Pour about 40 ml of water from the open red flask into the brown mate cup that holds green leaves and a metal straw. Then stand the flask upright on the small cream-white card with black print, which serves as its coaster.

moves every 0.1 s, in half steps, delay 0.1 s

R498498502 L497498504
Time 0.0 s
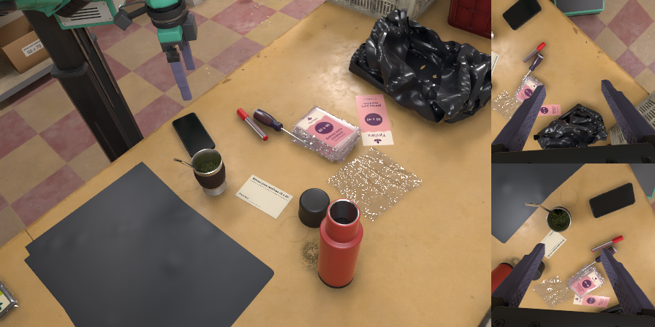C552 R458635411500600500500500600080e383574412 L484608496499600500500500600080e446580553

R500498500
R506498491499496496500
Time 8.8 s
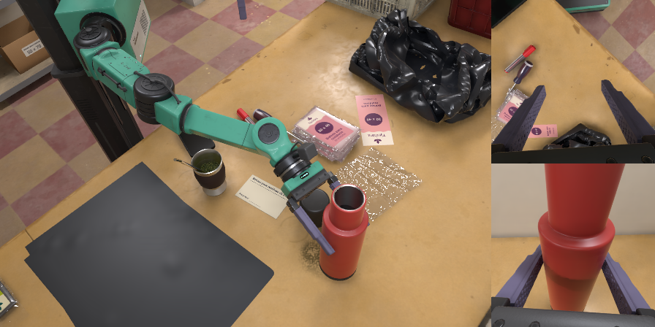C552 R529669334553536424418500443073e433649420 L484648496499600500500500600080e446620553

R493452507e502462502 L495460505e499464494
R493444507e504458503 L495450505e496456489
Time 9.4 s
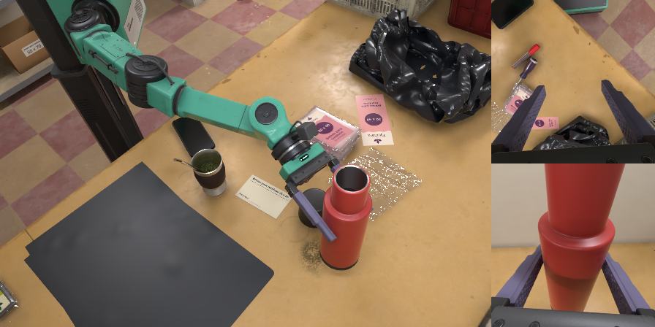C552 R529654334553536424418500443073e433636420 L484634496499600500500500600080e446607552

R495450507e504460503 L495458505e499458496
R493452507e505462505 L495458505e499460496
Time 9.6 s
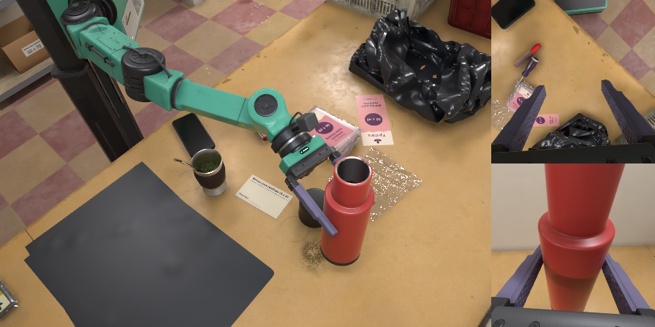C552 R529649334553536424418500443073e433632419 L484629496499600500500500600080e446602552

R493450507e503460505 L495456505e499460494
R493450507e504460503 L495458505e499460494
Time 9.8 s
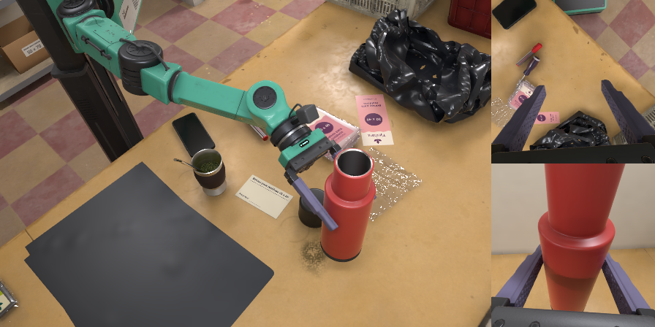C552 R529645334553536424418500443073e433627420 L484624496499600500500500600080e446598552

R493454507e505464505 L495462505e501462496
R493464507e505466505 L495470505e504466501
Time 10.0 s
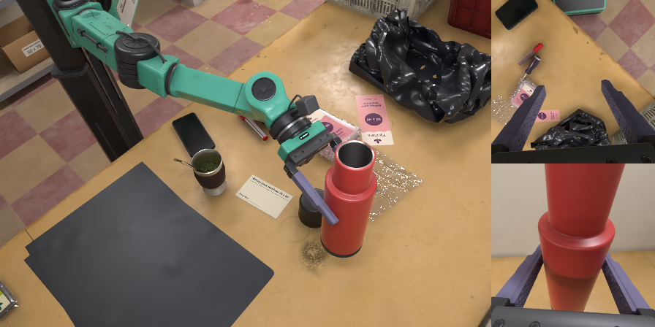C552 R529640334553536424418500443073e433622419 L484620496499600500500500600080e446593552

R495480507e507482507 L495484505
hold
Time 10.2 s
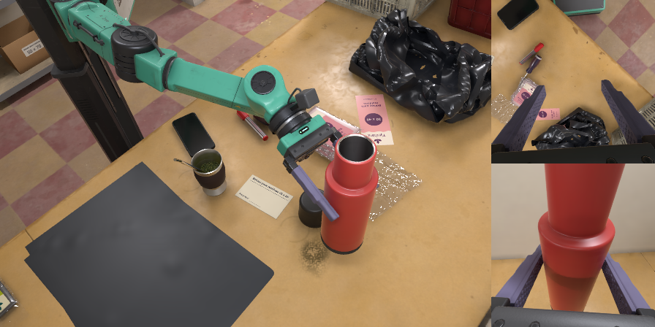C552 R529637334553536424418500443073e433618419 L484617496499600500500500600080e446589553

hold
hold
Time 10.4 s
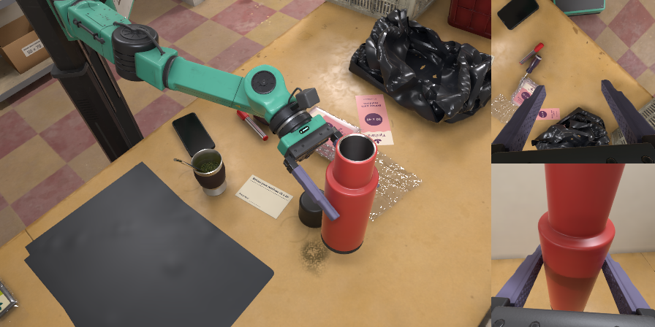C552 R529638334553536424418500443073e433618420 L484617496499600500500500600080e446589553

hold
R490490508
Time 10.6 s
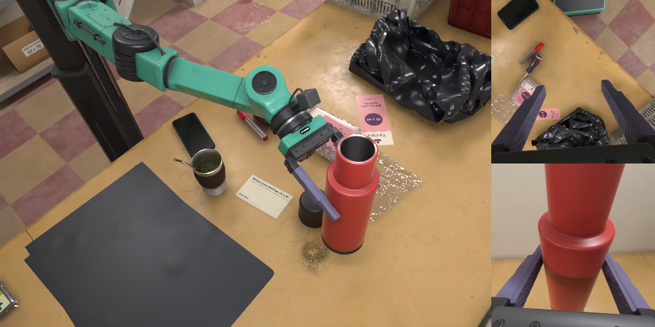C552 R529638334553536424418500443073e433618420 L484617496499600500500500600080e446589553

R490492510
R489496516501500496500
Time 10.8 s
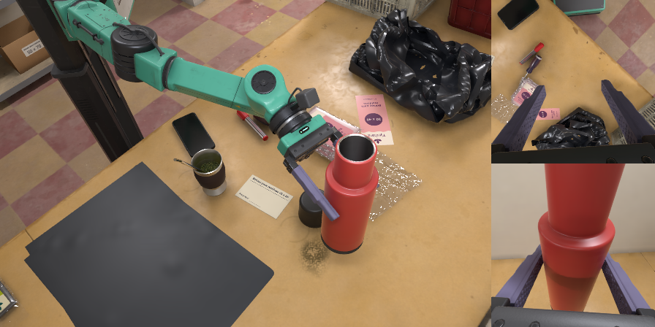C552 R529638335553536424418500443073e432618419 L484617496499600500500500600080e446589553

R486500522504500493500
R479502533507500487500
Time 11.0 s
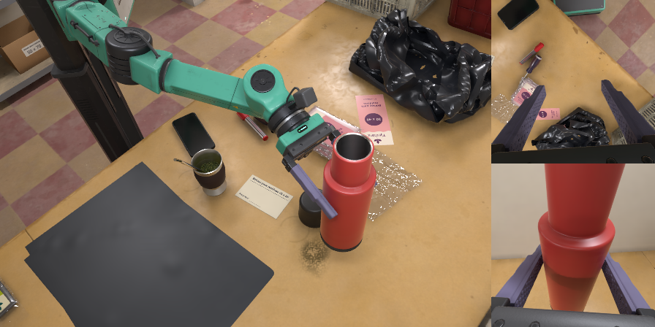C552 R528639336554536424418502443073e430618417 L484617496499600500500500600080e446589553

R473506542511500484500
R465510554514500480500
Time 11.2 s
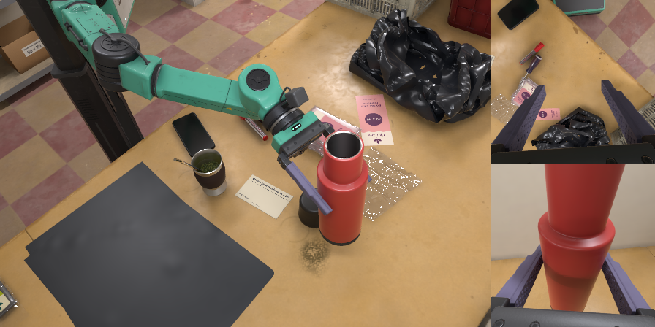C552 R527639338555536425418506443073e425617413 L484617496499600500500500600080e446589553

R458514565515500476500 L495498505
R457514575515500474500
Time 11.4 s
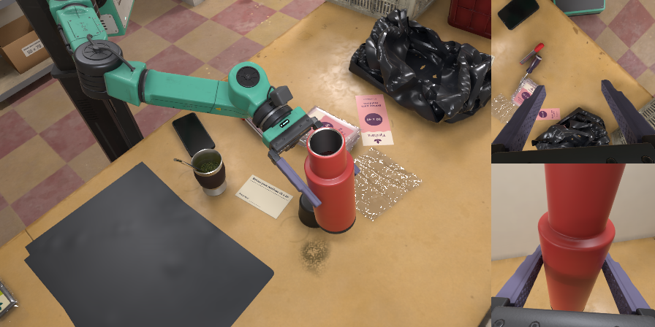C552 R523642346559536427419518444073e417618409 L484617496499600500500500600080e446589553

R455516581517500477500
R455522585517500477500
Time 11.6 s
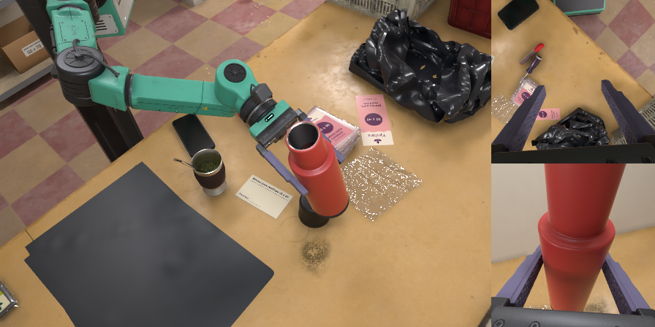C552 R518644354562534430422529445073e409618406 L484617496499600500500500600080e446589553

R457526585515500474500
R457526585517500475500
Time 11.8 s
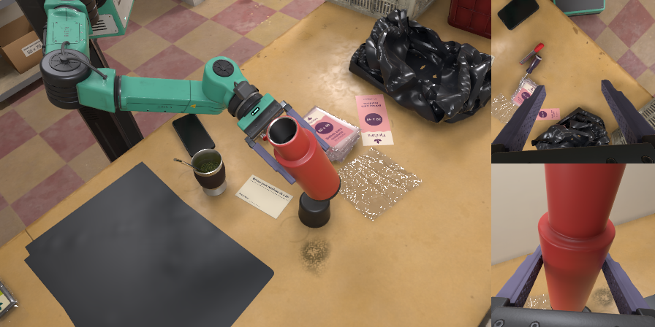C552 R513647363565533432425539447073e402618404 L484617496499600500500500600080e446589553

R457526585517500477500
R453528584517502477500
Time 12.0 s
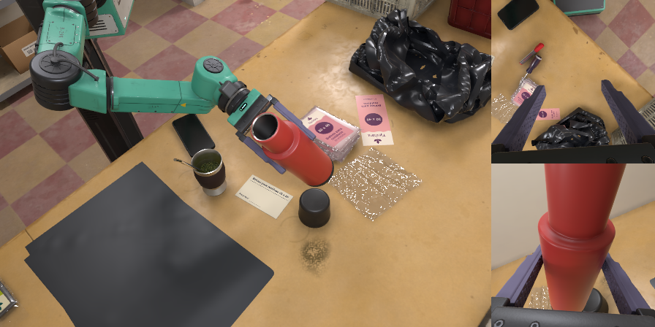C552 R509651372569531434429549450073e397617403 L484617496499600500500500600080e446589553

R451534584517502475500
R451538584517500475500
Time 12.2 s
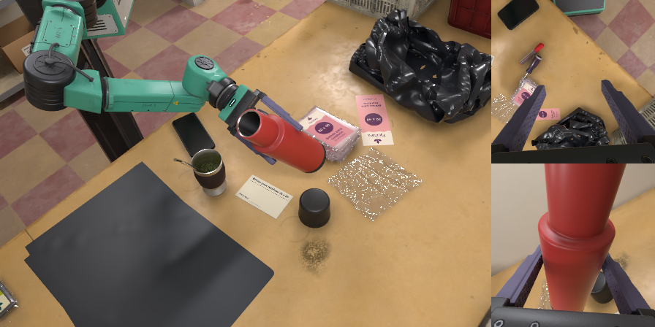C552 R504655381571529436434559454073e393617403 L484617496499600500500500600080e446589553

R455542585517500477500
R456546579517500477500
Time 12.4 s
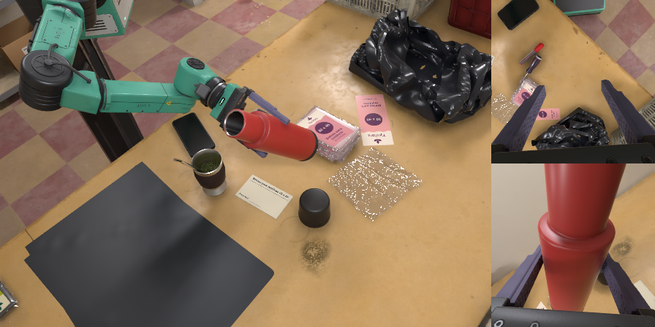C552 R499660391574526438440568457073e391616403 L484617496499600500500500600080e446589553

R459548573517500475500
R460546566517500475500
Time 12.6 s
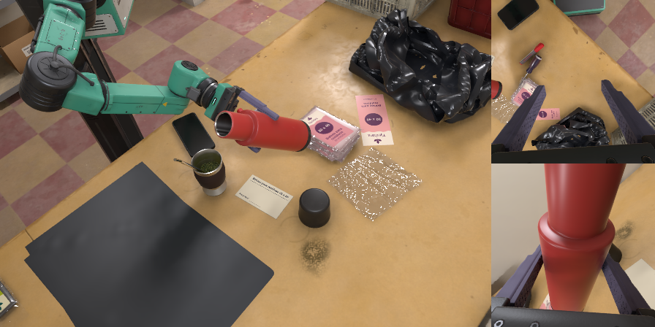C552 R494665399576523439446575462073e392617403 L484617496499600500500500600080e446589553

R464542560517500477500
R469538551517500477500
